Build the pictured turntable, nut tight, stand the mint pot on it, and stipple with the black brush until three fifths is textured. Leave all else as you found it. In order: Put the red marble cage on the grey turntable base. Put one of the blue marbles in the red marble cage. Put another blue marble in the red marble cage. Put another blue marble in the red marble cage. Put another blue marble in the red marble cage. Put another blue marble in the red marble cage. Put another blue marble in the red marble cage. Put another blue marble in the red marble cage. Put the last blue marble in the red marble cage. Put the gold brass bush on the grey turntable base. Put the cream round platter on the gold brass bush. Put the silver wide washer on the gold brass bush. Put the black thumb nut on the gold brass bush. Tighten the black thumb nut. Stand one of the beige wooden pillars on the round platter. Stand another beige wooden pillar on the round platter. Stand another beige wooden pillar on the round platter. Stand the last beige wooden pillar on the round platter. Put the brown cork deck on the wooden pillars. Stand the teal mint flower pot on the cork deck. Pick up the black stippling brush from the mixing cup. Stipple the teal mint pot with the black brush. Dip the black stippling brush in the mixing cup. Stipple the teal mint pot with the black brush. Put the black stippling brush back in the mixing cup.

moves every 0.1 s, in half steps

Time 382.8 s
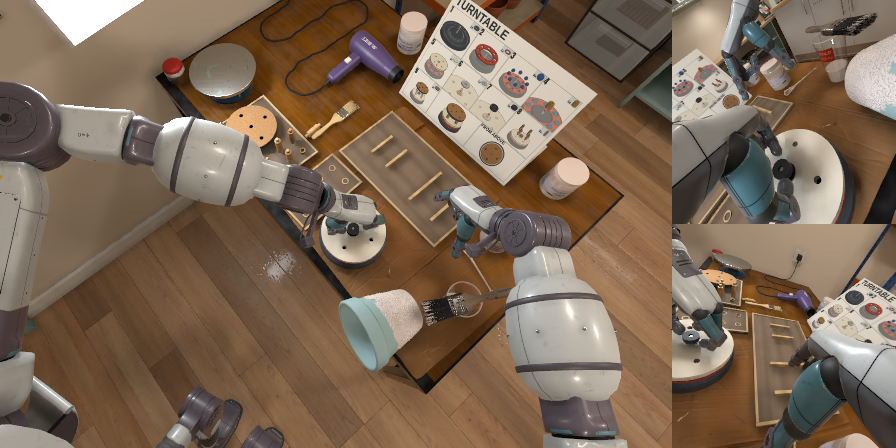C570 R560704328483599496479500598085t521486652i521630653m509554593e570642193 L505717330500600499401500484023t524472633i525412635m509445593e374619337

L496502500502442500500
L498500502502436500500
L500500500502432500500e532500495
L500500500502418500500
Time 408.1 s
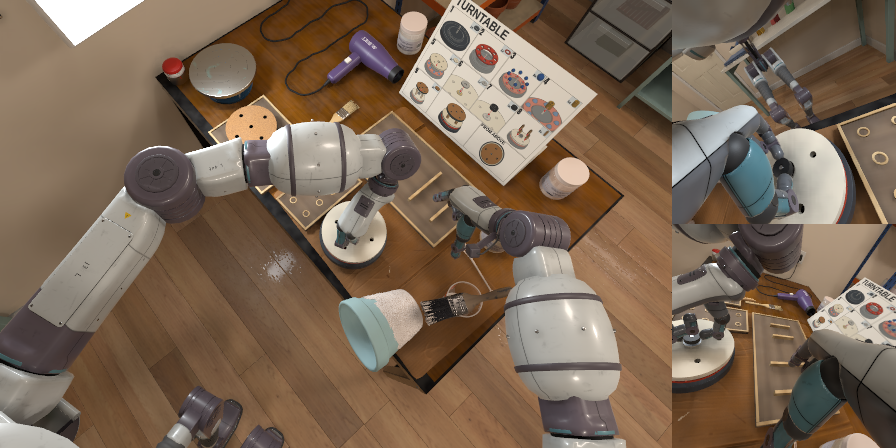C570 R559704328483599496479500598085t521486652i521630653m509554593e571643193 L505718328501600499555501584013t525466633i526420635m509444578e417651328

Lt500501500i500499500e502492500
Lt499505501i499496500
Lt499508500i499492499m500501506
Lt499509500i499493500m500502509
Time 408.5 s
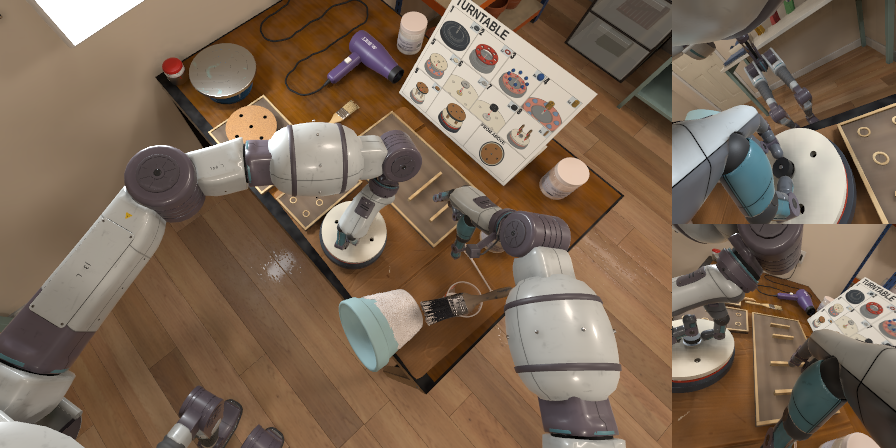C570 R560704328483598496479500598085t521486652i521630653m509554593e571643192 L505718328500600499555501584020t525471634i525416635m509445579e418650328

Lt499503500m500501511
Lt500498500m500500508
Lm500499505
Lm500500503
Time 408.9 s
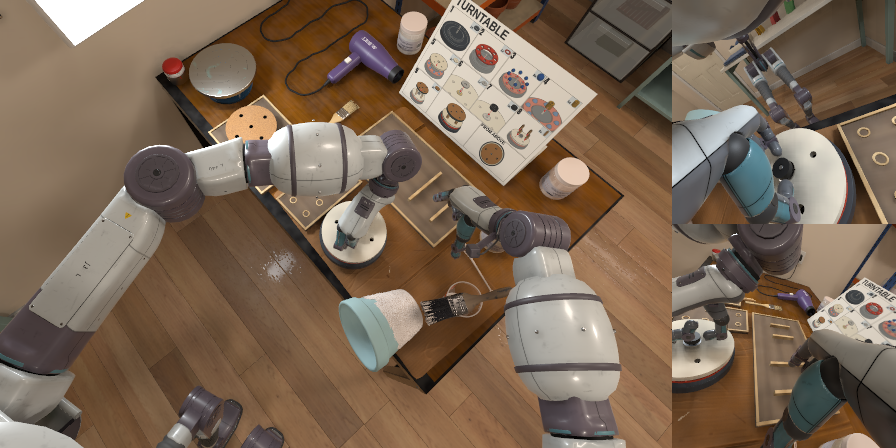C570 R559704328483599496479500598085t521486652i521630653m509554593e571643193 L505718328500600500555500584023t524473633i525412635m509446591e418650328

Lm500500502
L500500500500494500500
L500500502500478500500
L500500502500458500500
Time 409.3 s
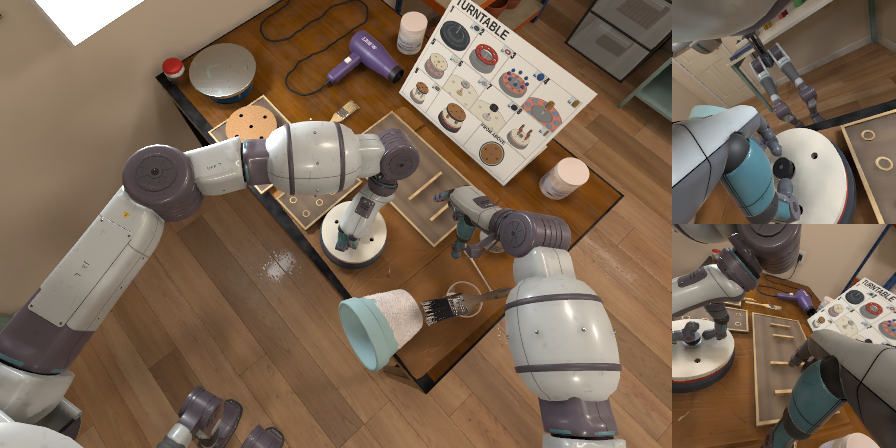C570 R560704328483598496479500598085t521486652i521630653m509554593e571643193 L506718328500600500546500589022t524472633i525412635m509446593e417650329

L500500504500434500500e445506525
L500500504500414500500
L500498504500400498500e397500539
L498498504500392498500
